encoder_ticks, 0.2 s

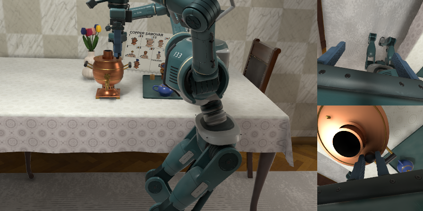R joints 0 124 -13 94 -55 77 31, 363 -523 1023, 0 1 -100, -58 -82 -1, 24. L joints -13 144 46 95 145 -101 40, 352 224 1230, 0 0 -100, 0 -100 0, 110. Torso joints 341. Base. Camera 334 1353 1466, -11 -92 -37, -99 9 5
2049,3461,1901,3117,1419,2924,2401,24,1902,3681,2572,3129,3698,898,2503,110,341,0,0,2048

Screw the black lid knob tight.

2045,3461,1904,3114,1420,2924,2400,22,1902,3682,2572,3129,3698,898,2502,110,341,0,0,2048
